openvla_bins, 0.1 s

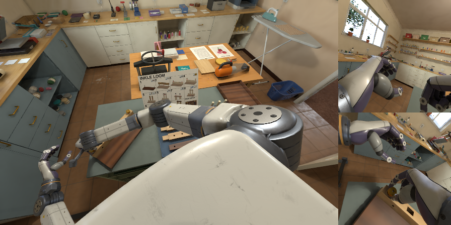R -440 210 649, -4 58 81, -95 -27 15, 2, tips 3 35 125, 28 60 125, 7 45 69, -10 42 62, -22 41 55. L -553 198 597, 12 -60 79, 79 54 29, 46, tips 15 -16 124, 20 -77 125, 4 -77 125, -13 -78 121, -28 -80 109. Base. Camera 1611, 0 -56 -83

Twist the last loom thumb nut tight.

128 128 128 128 128 128 0 129 128 128 127 128 128 128 128 128 128 128 128 128 128 128 128 128 128 128 128 128 123 128 128 128 128 128 128 128 128 128 128 128 128 128 128 128 128 128 128
